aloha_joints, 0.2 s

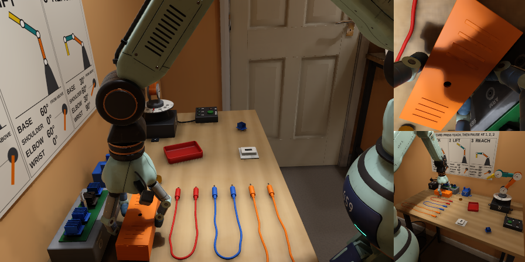R joints -7 35 98 -3 34 10, 518 60 35, 8 0 -100, 100 -2 8, 55, tips 0 -46 147, 23 20 144, -23 20 144. Torso joints 265. Base. Camera 371 509 433, 3 -90 -43, -100 0 -6
[-0.115, 0.618, 1.711, -0.046, 0.588, 0.167, 0.39, 0.000, -0.046, 0.147, 0.023, 0.020, 0.144, -0.023, 0.020, 0.144, 0.265, 0.000, 0.000, 0.000]

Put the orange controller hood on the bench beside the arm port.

[-0.115, 0.623, 1.711, -0.047, 0.583, 0.167, 0.29, 0.000, -0.025, 0.143, 0.014, 0.008, 0.140, -0.013, 0.008, 0.139, 0.265, 0.000, 0.000, 0.000]
